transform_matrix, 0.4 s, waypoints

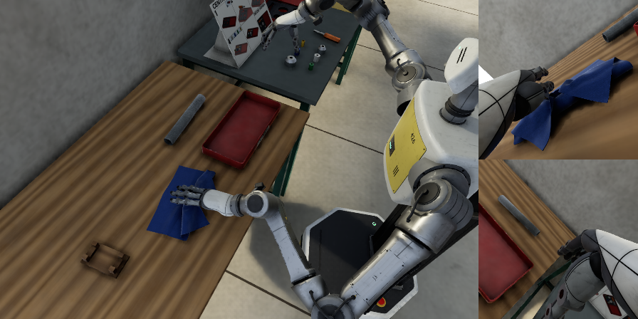R 538 -378 1069, 0 0 -100, 100 0 0, 104, tips 9 -10 133, 25 112 135, 7 113 135, -11 113 131. L 696 214 831, 39 -4 -92, -91 10 -39, 39, tips 30 -105 101, 29 -155 105, 5 -165 110, -19 -157 106. Base. Camera 534 756 1803, 7 -62 -78, -98 -17 5
right matrix: 0.000 1.000 -0.002 0.538 1.000 0.000 0.002 -0.378 0.002 -0.002 -1.000 1.069; gripper: 0.104; thumb: 0.009 -0.010 0.133; index: 0.025 0.112 0.135; middle: 0.007 0.113 0.135; ring: -0.011 0.113 0.131
left matrix: -0.110 -0.914 0.390 0.696 -0.994 0.102 -0.041 0.214 -0.002 -0.393 -0.920 0.831; gripper: 0.039; thumb: 0.030 -0.105 0.101; index: 0.029 -0.155 0.105; middle: 0.005 -0.165 0.110; ring: -0.019 -0.157 0.106
base: 0.000 0.000 0.000

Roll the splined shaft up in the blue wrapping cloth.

right matrix: 0.000 1.000 -0.002 0.539 1.000 0.000 0.002 -0.378 0.002 -0.002 -1.000 1.069
left matrix: -0.111 -0.910 0.400 0.691 -0.994 0.101 -0.045 0.216 0.001 -0.402 -0.916 0.807; thumb: 0.031 -0.105 0.101
